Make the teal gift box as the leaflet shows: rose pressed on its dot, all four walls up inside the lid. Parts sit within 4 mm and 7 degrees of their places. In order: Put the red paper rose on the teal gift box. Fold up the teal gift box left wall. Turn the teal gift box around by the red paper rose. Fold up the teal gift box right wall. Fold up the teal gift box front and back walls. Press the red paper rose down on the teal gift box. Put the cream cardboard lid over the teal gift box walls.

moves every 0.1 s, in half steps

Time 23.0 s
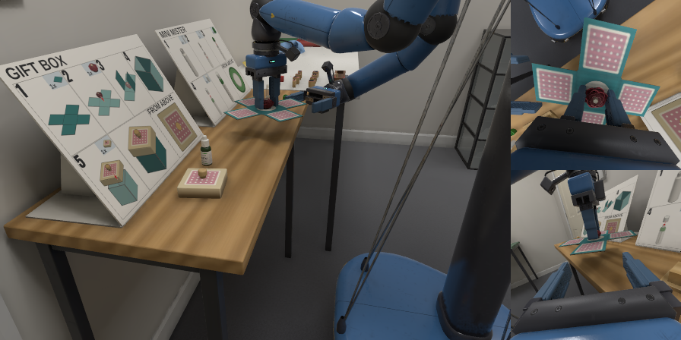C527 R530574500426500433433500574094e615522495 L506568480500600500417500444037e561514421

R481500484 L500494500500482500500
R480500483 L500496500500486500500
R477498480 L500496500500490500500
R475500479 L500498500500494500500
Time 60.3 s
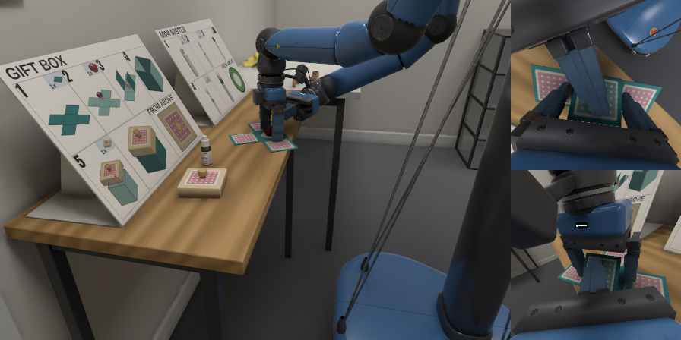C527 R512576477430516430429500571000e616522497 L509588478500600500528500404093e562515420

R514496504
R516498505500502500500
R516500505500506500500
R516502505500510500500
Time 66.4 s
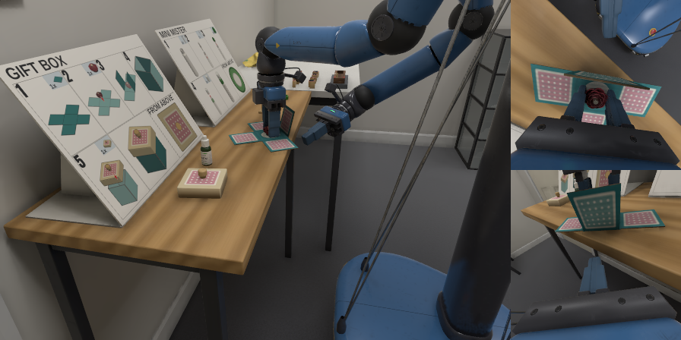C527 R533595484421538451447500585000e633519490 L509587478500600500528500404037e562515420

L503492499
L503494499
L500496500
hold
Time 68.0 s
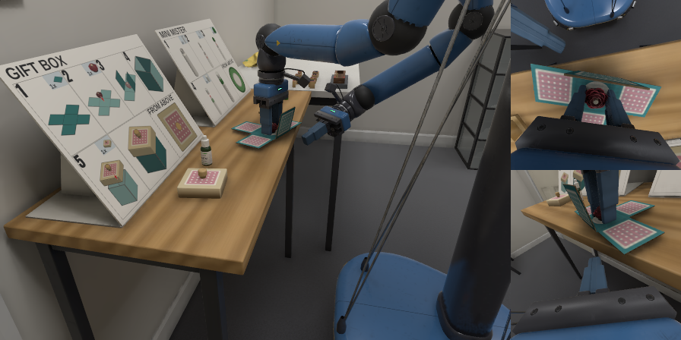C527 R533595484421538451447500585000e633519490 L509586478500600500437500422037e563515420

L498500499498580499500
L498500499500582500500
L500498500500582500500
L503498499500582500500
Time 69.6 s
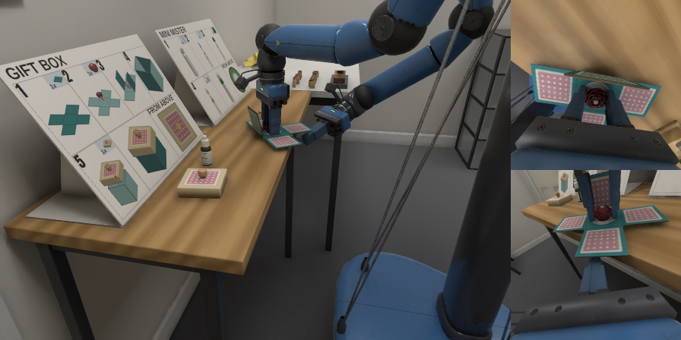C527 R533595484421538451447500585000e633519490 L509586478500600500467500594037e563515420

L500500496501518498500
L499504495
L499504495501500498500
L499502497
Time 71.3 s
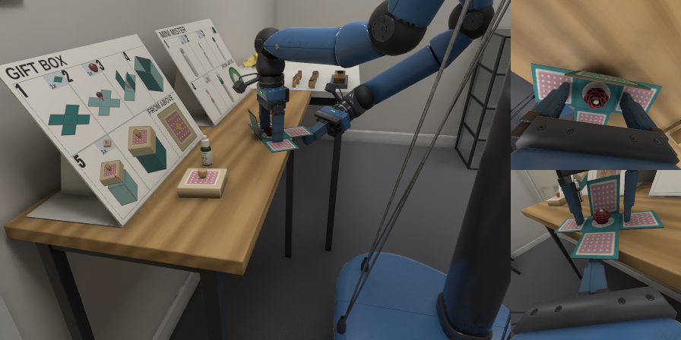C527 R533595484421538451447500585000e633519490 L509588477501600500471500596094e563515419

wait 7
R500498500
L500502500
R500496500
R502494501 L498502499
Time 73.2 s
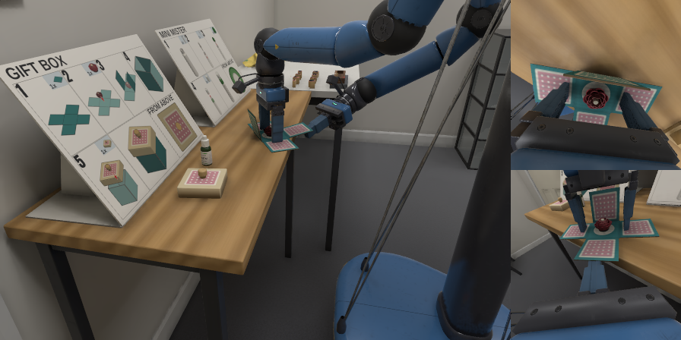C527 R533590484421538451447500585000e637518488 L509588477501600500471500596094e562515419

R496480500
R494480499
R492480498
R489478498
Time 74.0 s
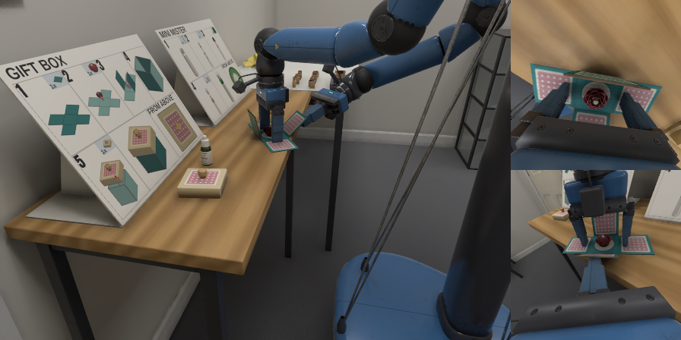C527 R529581483421536451447500585000e639517489 L509588477501600500471500596094e562515419

R482484494494498510500
R480484495494498510500
R480488495494494510500
R481490493492490509500
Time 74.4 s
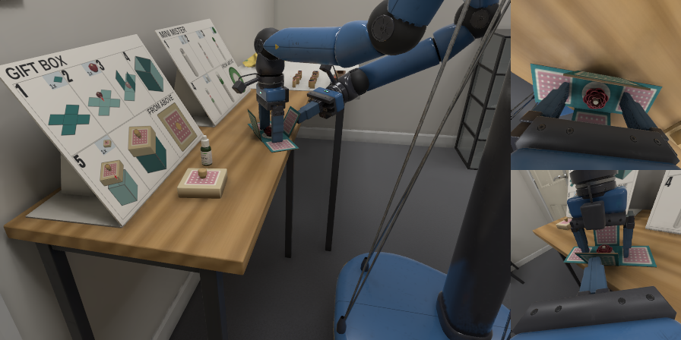C527 R526578482420528447445500584000e636518490 L509588477501600500471500596094e562515419

R478492494492490509500
R476494493494490510500
R476496493495490509500
R475496495493490508500
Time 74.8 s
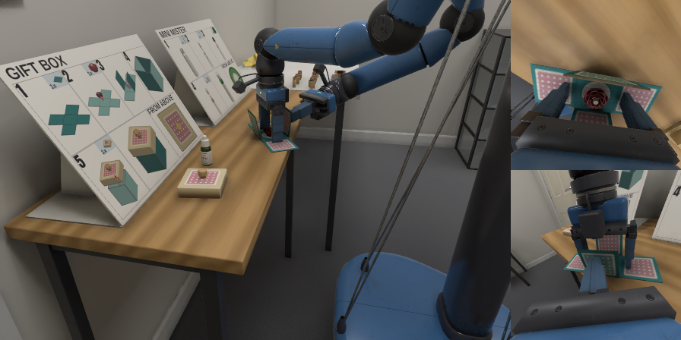C527 R521577480422519440439500579000e628520493 L509588477501600500471500596094e562515419

R480496495495490504500
R482496494499490502500
R484498495500490500500
R486500496500492500500
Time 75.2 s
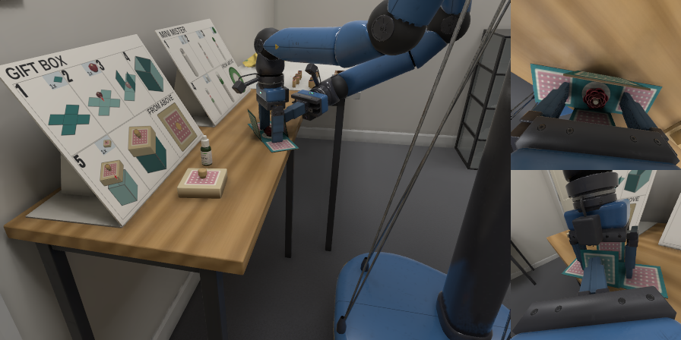C527 R517576479427516434433500574000e621522495 L509588477501600500471500596094e562515419

R486500496500492500500
R486500496500492500500
R486500496
R489500496
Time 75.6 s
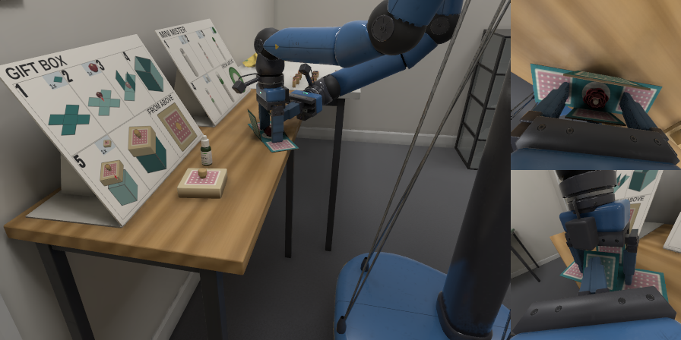C527 R514576478430516430429500571000e617522497 L509588477501600500471500596094e562515419

R490500497
R492502498
R493502496
R495502497
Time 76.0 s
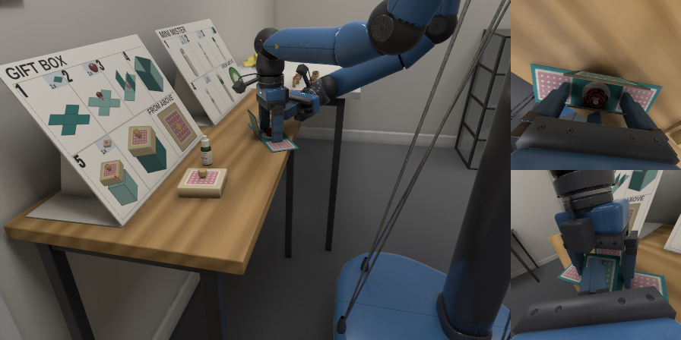C527 R512576478430516430429500571000e615522497 L509588477501600500471500596094e562515419

hold
R498500499
hold
hold
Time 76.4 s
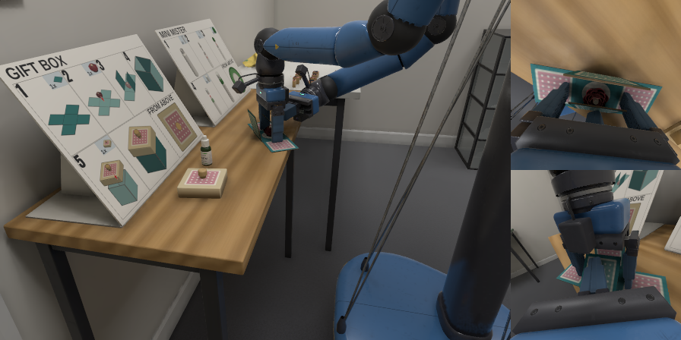C527 R511577477430516430429500571000e615522498 L509588477501600500471500596094e562515419

hold
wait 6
R502498501
R503498502
R505498503
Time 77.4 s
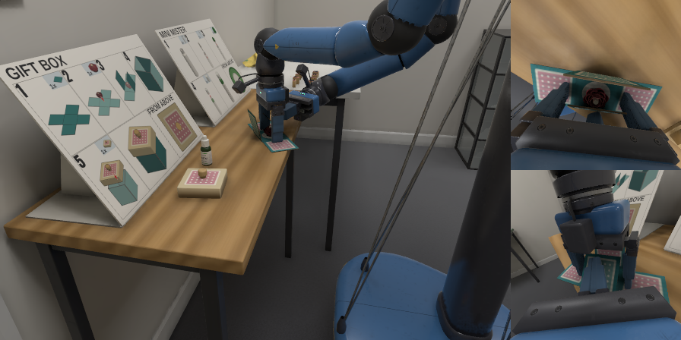C527 R512576477430516430429500571000e616522497 L509588477501600500471500596094e562515419

R509498505
R511498504
R514500504500502500500
R516500505500506500500
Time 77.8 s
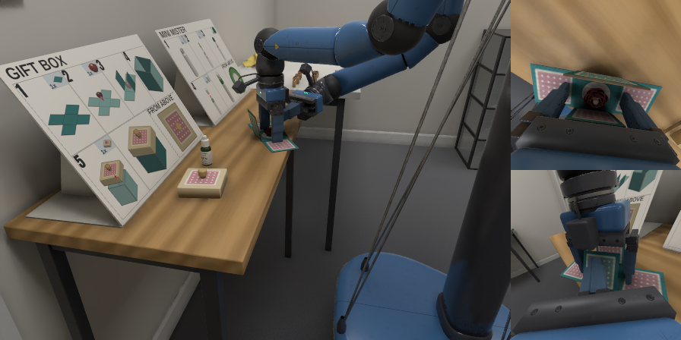C527 R515576478429516431430500572000e618522496 L509588477501600500471500596094e562515419

R516502505500508500500
R517502503500510500500
R517502503500512500500
R520504505502512497500
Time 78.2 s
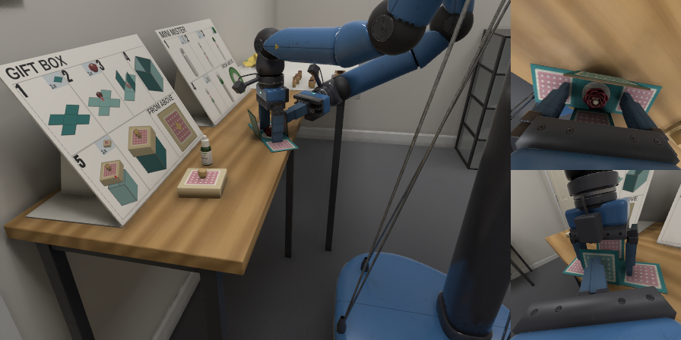C527 R519577479424516437436500577000e624521494 L509588477501600500471500596094e562515419

R522502506506510494500
R524504507507510492500
R525504508506512490500 L500500500
R525508508507512488500 L500498500
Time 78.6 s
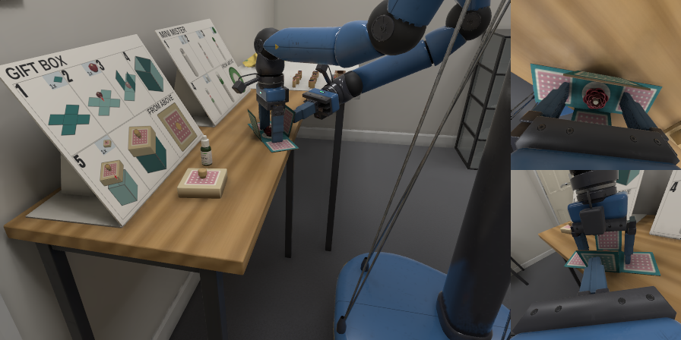C527 R524578481421525445443501582000e632519491 L509588477501600500471500596094e562515419

R525510505507512488500 L500498500500502500494
R527506490507510488500
R530502476505506487500
R530500476504506486500
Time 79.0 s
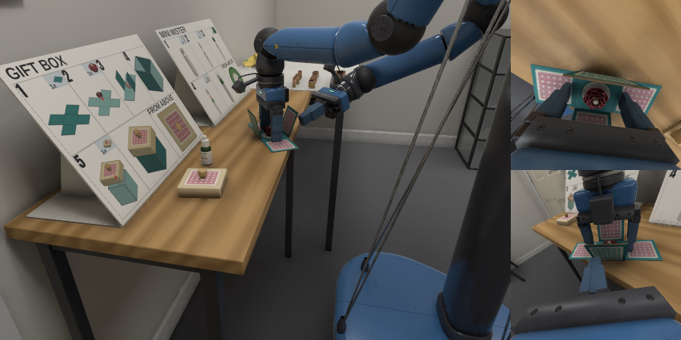C527 R530579478420535451448502586000e642517491 L509588477501600500472500596088e562515419

R526500480503508488500 L501498498502498501494
R521500487503510490500
R517498491504510493500 L500500500500500500494
R512498495503508495500
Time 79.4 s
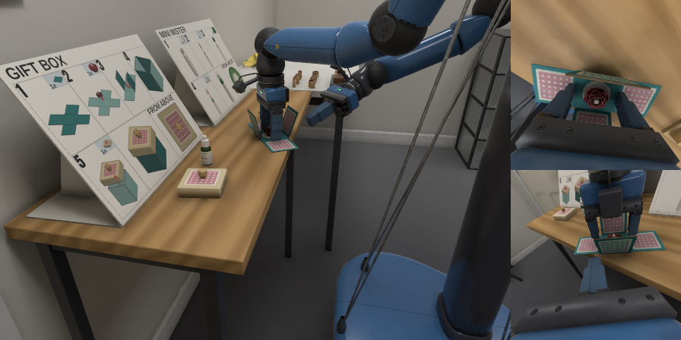C527 R534579476420542458455503589000e650514496 L509587477500600501471499596076e563516419

R507498500502508497500 L500500500500500500494
hold
L500500500500500500494
R501500498500502500500
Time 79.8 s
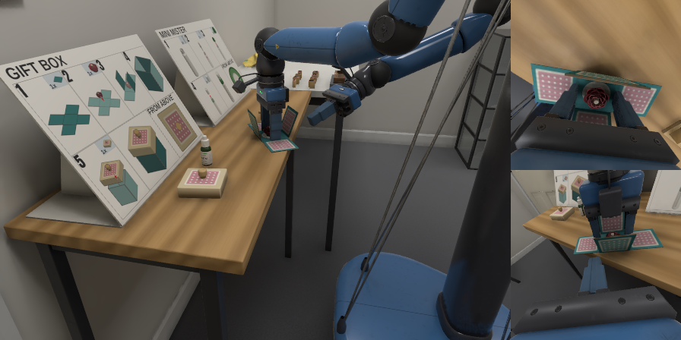C527 R535578476419543461458503591000e652513498 L509588477501600501471499596064e563515419

L500500500500500500494
hold
L500498500500500500494
hold
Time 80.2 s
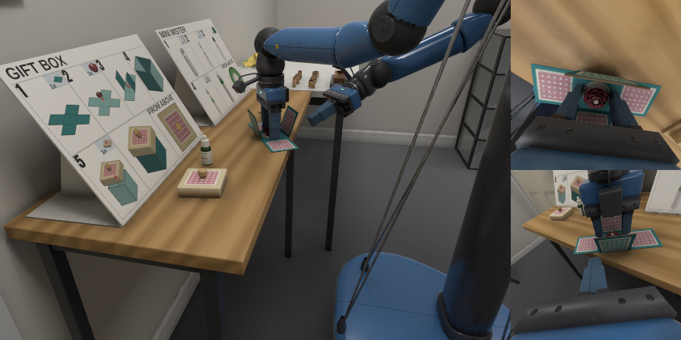C527 R535578476419543461458503591000e652513499 L509587477500600501471499596052e563515419

L500500500500500500494
hold
L500500500500500500494
hold
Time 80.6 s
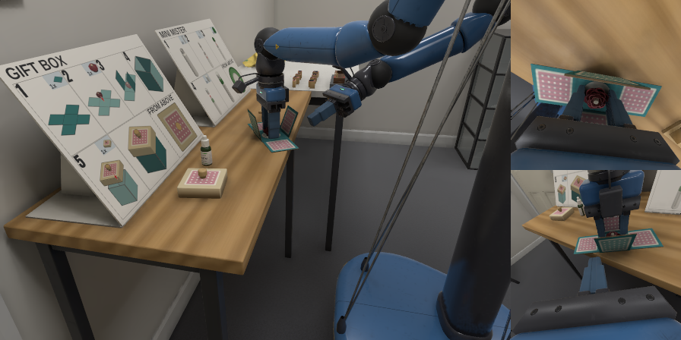C527 R535579476419543461458503591000e652513499 L509588477501600501471499596040e563515419

L500500500500500500494
hold
L500498500500500500494
R499500502500502500500
R497504505503506499500
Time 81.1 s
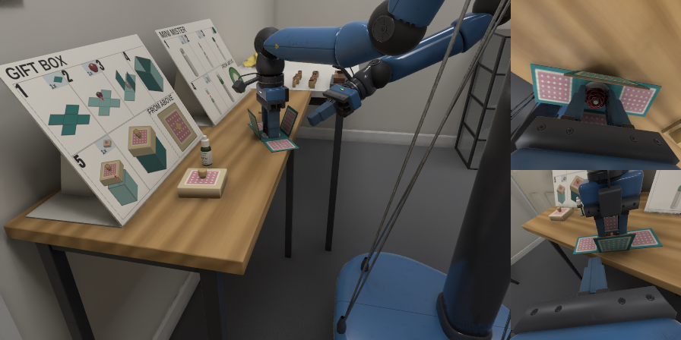C527 R535579476418543462459503591000e652513499 L509587477501600501471499596037e563515419

R493506508503512499500
R489506510502516501500
R488502512502520501500
R487496511501522505500
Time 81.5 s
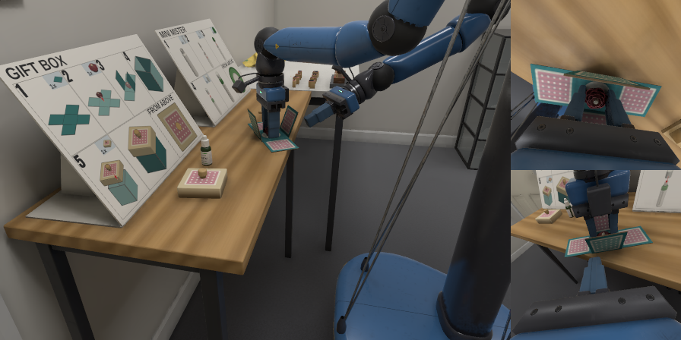C527 R533580478414543474471501596000e651513505 L509587477501600501471500596037e563515419

R488488509499522509500
R490486508498520511500
R491480507497518512500
R493478505496516514500
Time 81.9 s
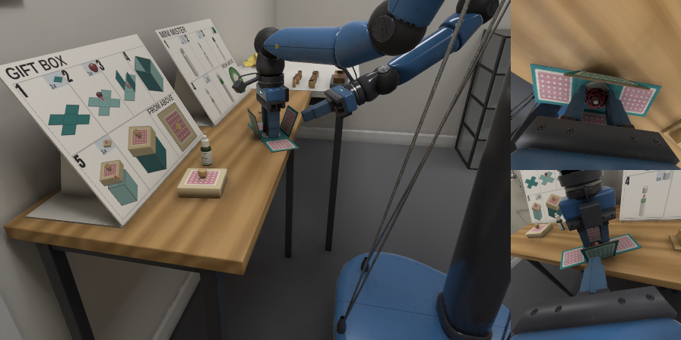C527 R531577480408537485484501599000e648513513 L509587477501600501471500596037e563515419

R496482502497512512500
R497488501498506508500
hold
R500498500
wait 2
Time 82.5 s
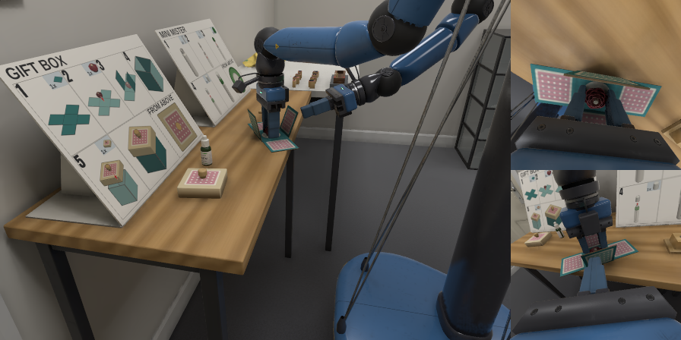C527 R530574480405531489489502599000e646513516 L509587477501600501471500596037e563515419

R500500500502502501500 L500496500500502500500
R497500501501504503500 L500494500500504500500
R495502501498504503500 L500492500500504500500
R495502501500504504500 L501490498500504500500
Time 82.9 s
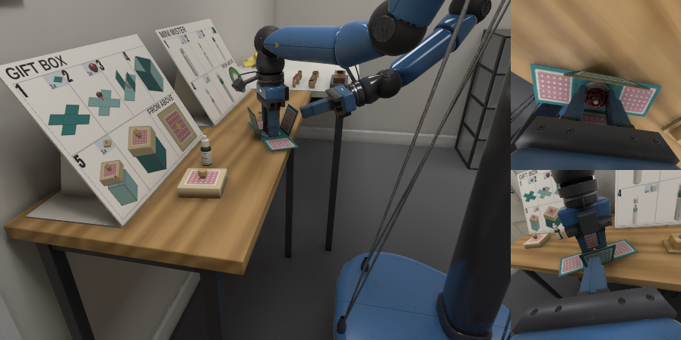C527 R529574480405529491491502600000e645514516 L509586477501600501474499596037e563515419

R496502500500506504500 L501490498500506500500
R494504499500506504500 L500488500500506500500
R493504500500506504500 L497488501501506498500
R494504503500508504500 L497488501501506498500
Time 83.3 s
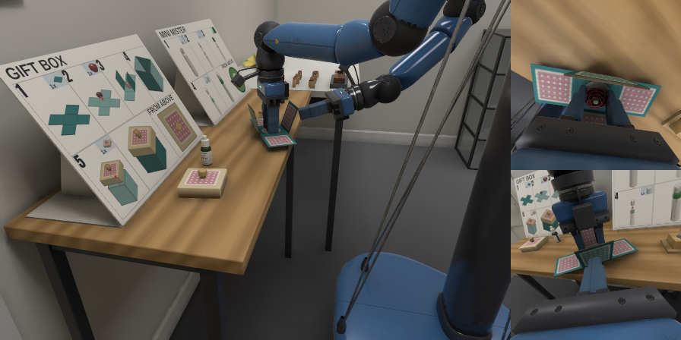C527 R528575480403525496496501600000e642515517 L509584477501600501478499598037e563516419

R492504502500508504500 L499484502500508500500
R491504499500508504515 L500482500500512500500
R489506498500508507500 L501480498500518500500
R489508498501510510537 L498480499500520500500
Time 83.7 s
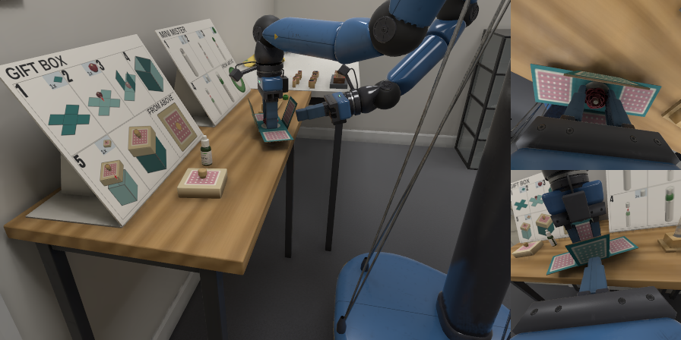C527 R526576480402521502502502600000e637517516 L509580477501600501487499599037e563516418

R486508496501510510500 L498478499500520500500
R487508495501510510540 L500476500500522500500
R488508493501512510540 L501476498500522500500
R487506490502512513540 L501478498500522500500
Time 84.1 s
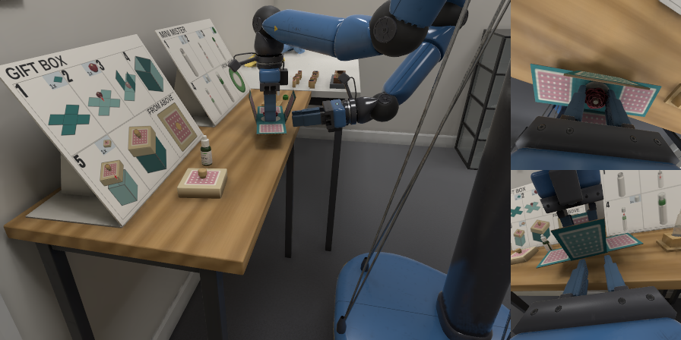C527 R523578479401513510510501599039e629519513 L509575477501600501504499600037e563516418

R488504488502510513535 L501484498500522500500
R489502487503510511532 L501488498500522500500
R490500485503510511500 L503492499500516500500
R491500483503510511512 L503494499500510500500
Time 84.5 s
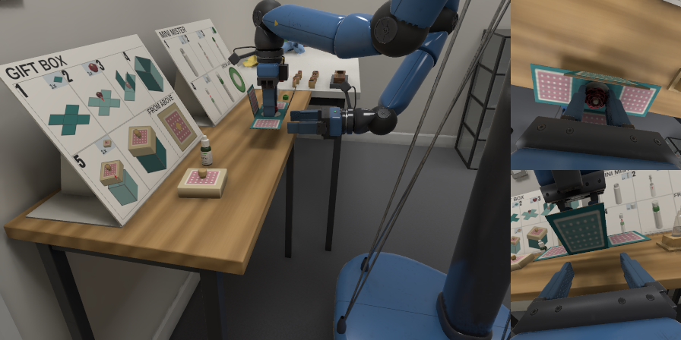C527 R521578476402504517517501598086e620521507 L509572477501600501519499598037e563516418

R493498489504508509500 L505496499500508500500
R492496493502506508500 L505498499500506500500
R492498498 L507500500
R491500499 L507498500
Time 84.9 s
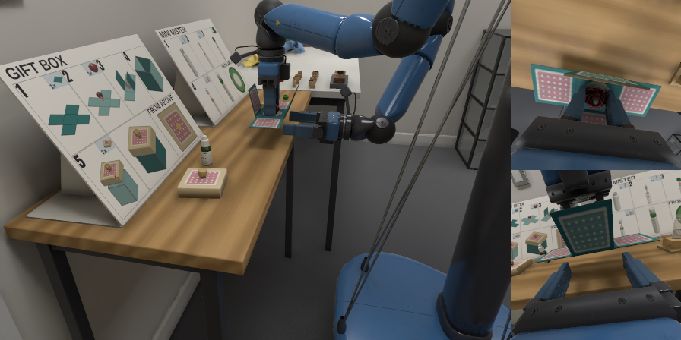C527 R519578474402498522522500598094e615522502 L510572476501600501523499597037e564516418

R492502502 L507498500
R490500501 L507500500
R488500500501500503500
R488500500 L504500500
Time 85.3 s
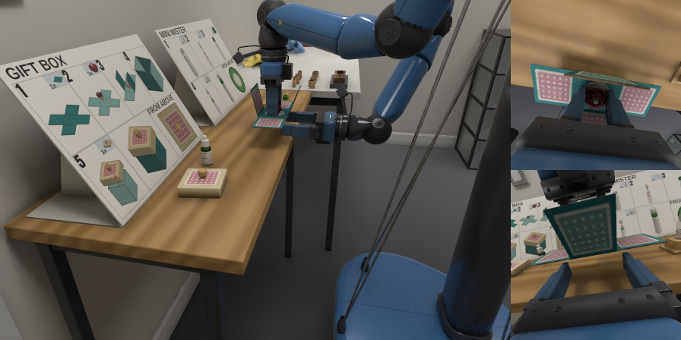C527 R517578475402497522522500598094e613522501 L511572476501600501523499597037e565517417

R489498503 L505498499
R491498504 L505498499
R492498502 L504500500
R492500502 L506500501
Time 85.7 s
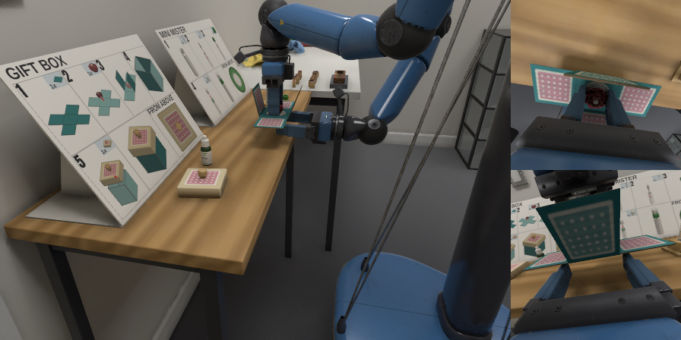C527 R515578475403496522522500598094e612522500 L512572476501600501523499597037e565517417

R492500502 L505500499
R492500502 L504500498
R494498503 L503500499
R494498503
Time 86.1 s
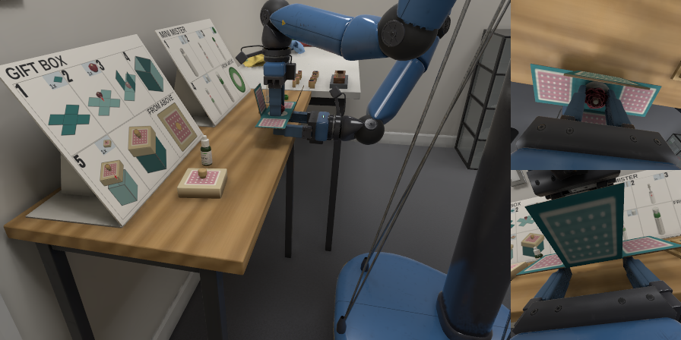C527 R513578476402497522522500598094e612522499 L513572476501600501523499597037e566517416

hold
hold
hold
L501502498
R501498503 L503504499
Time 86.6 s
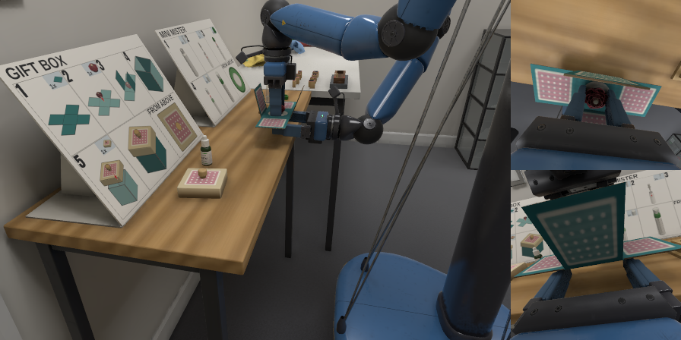C527 R512578476403497522522500598094e612522499 L513572476501600501523499597037e566517416

L502506501
L499506502
L500506500
L500504500
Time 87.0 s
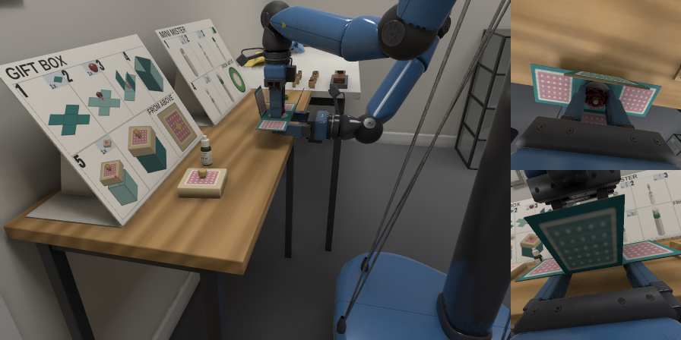C527 R512578477403497522522500598094e612522499 L513573476501600501523499597037e566517416

L500504500
L500504500
L501506498
L501506498
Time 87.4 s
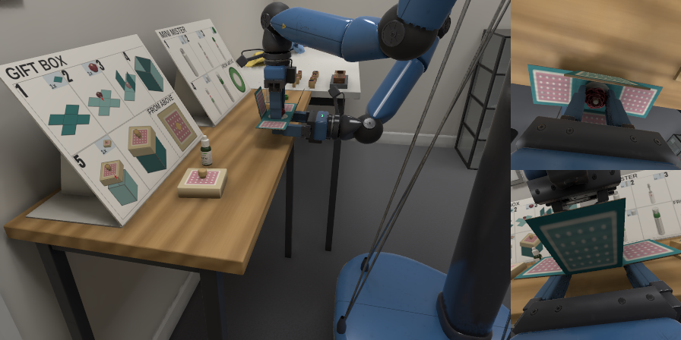C527 R512578477403497522522500598094e612522499 L513574476501600501523499597037e566517416

L501508498
L499508497
R500496500501500503500 L501510498
L501512498
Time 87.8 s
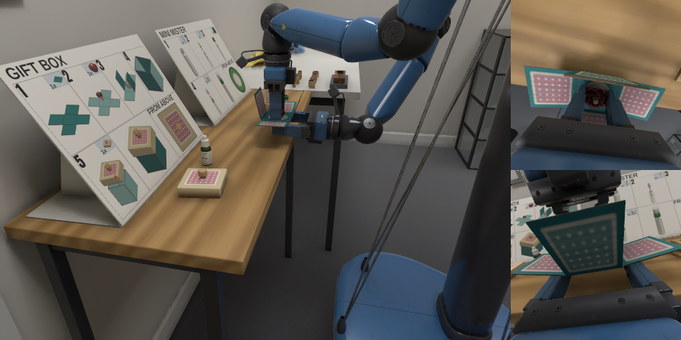C527 R512578477402497522522500598094e612522499 L513575476501600501523499597037e566517416

L501514498
L502516497
L502520497
L502524497
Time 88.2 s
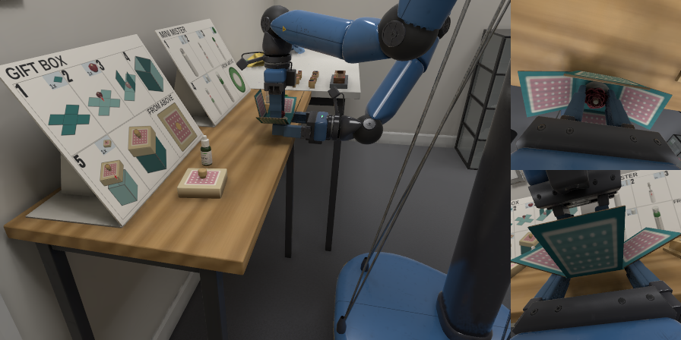C527 R512579477402497522522500598094e612522499 L513576476501600501523498597037e566517416

L502524497
L501522498
L501520498
L501520498
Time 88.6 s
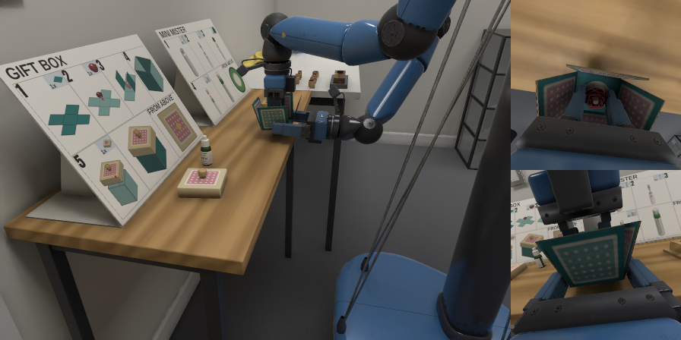C527 R512578476403496522522500598094e612522499 L513580476501600501523499597037e566517416

L501518498
L500516500
L500516500
L500516500
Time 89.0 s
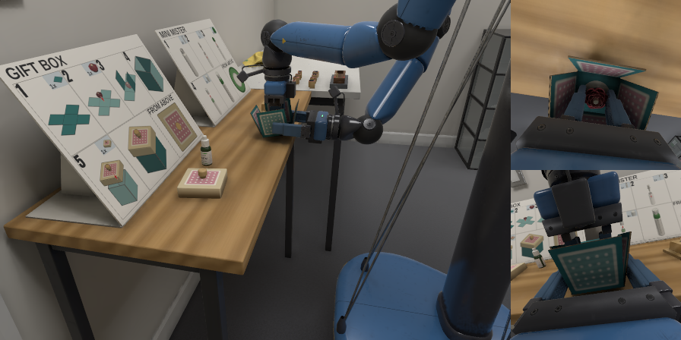C527 R512578477403496522522500598094e612522499 L514584476502600501523499597037e566517416

L500512500
L500510500
L502510501
L502508501
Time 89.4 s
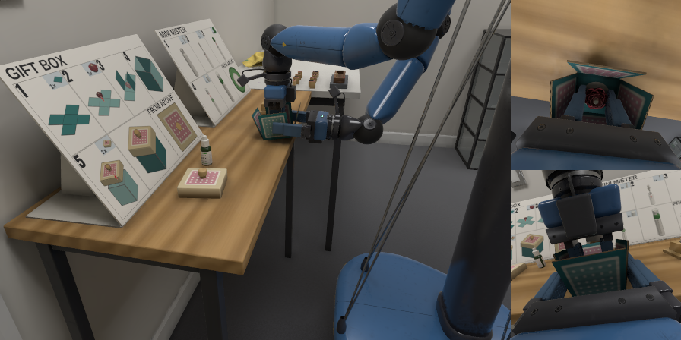C527 R512578477403496522522500598094e612522499 L514586476501600501523499597037e566517417

hold
L500502500
hold
hold
